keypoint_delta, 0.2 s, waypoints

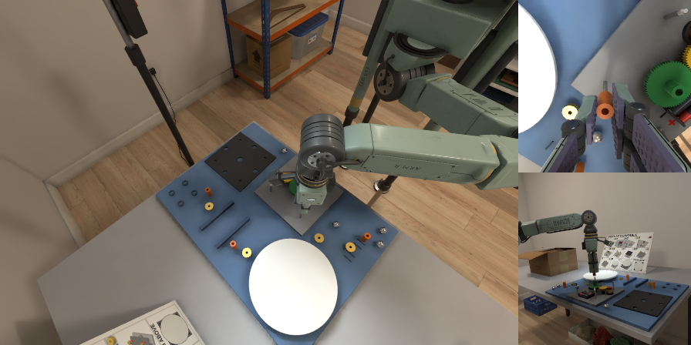R 87 551 242, 0 100 0, 9 0 100, 14. Base. Camera 666, -4 85 52, 100 4 0

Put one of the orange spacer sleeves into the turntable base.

R500505501499500505498500494 B500500500
